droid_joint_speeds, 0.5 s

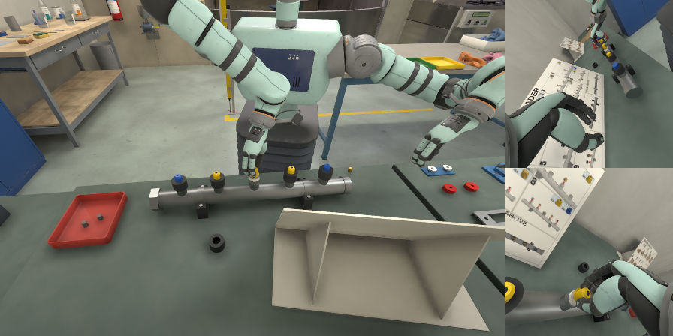R joints 125 31 -111 122 -134 89 -65, 412 -30 131, 0 0 -100, 93 -37 0, 13, tips 12 27 104, 20 53 105, 6 52 105. L joints 1 71 28 121 130 -100 7, 368 374 190, 0 0 -100, -64 77 0, 24, tips 12 -21 104, 20 -58 105, 6 -58 105. Torso joints 236. Base. Camera 860 45 528, -75 -13 -65, -18 98 0

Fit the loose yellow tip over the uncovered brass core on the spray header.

[-0.03, -0.02, -0.02, -0.01, -0.03, -0.01, 0.03, 1.00, 0.003, 0.001, -0.001, 0.000, 0.000, 0.000, 0.000, 0.000, 0.000, 0.00, 0.00, 0.00, 0.00, 0.00, 0.00, 0.00, 0.70, 0.000, 0.000, 0.000, 0.000, 0.000, 0.000, 0.000, 0.000, 0.000, 0.000, 0.000, 0.000, 0.000]
